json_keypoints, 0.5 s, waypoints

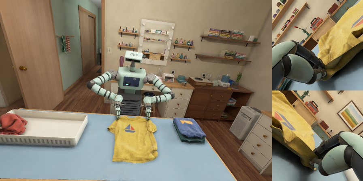R 584 -114 827, 51 1 -86, 86 2 51, 0, tips 14 39 102, 19 47 105, 7 45 104. L 579 159 828, 50 1 -87, -87 -2 -50, 0, tips 14 -36 103, 19 -46 106, 5 -42 103. Base. Camera 1486 -79 1514, -91 10 -41, 6 99 11
{"right": {"points": [523.5, -115.3, 930.7, 575.7, -114.6, 822.2, 592.9, -114.2, 832.3], "thumb": [14.0, 38.6, 101.7], "index": [18.9, 46.7, 104.8], "middle": [6.5, 45.0, 104.5]}, "left": {"points": [519.2, 157.0, 932.1, 570.6, 158.4, 823.2, 587.9, 158.8, 833.2], "thumb": [14.0, -36.3, 103.4], "index": [18.6, -45.9, 105.6], "middle": [5.3, -41.7, 103.2]}, "base": [0.0, 0.0, 0.000]}

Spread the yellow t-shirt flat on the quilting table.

{"right": {"points": [520.3, -117.8, 931.1, 567.3, -116.9, 820.3, 585.0, -116.5, 829.6], "thumb": [18.3, 69.1, 80.7], "index": [15.9, 22.2, 90.4], "middle": [4.0, 35.5, 97.9]}, "left": {"points": [513.3, 159.4, 930.9, 560.7, 160.0, 820.2, 578.3, 160.2, 829.6], "thumb": [19.0, -70.9, 79.7], "index": [15.0, -18.4, 89.2], "middle": [4.1, -32.2, 97.7]}, "base": [0.6, 0.0, 0.000]}
